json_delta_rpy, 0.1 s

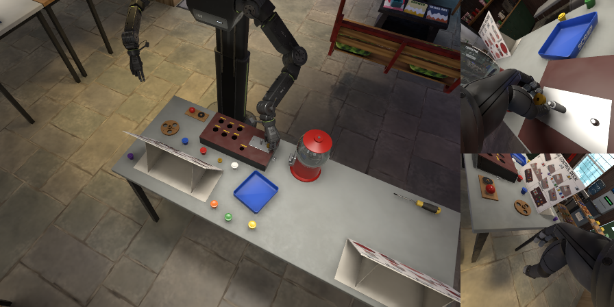R 397 -298 953, 0 0 -100, 76 65 0, 50, tips 13 8 104, 20 71 106, 5 71 105, -8 34 56, -18 33 50. L 438 503 877, 2 0 -100, -61 -79 -1, 24, tips 17 -21 104, 20 -57 105, 5 -59 105, -8 -33 50, -18 -33 46. Base. Camera 1252 720 2090, -47 -25 -84, -47 88 0

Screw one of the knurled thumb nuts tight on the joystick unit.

{"left": {"grip": 0.33, "thumb": {"thumb_x": -1.1, "thumb_y": 0.6, "thumb_z": 0.0}, "index": {"index_x": 0.0, "index_y": -1.0, "index_z": 0.7}}}
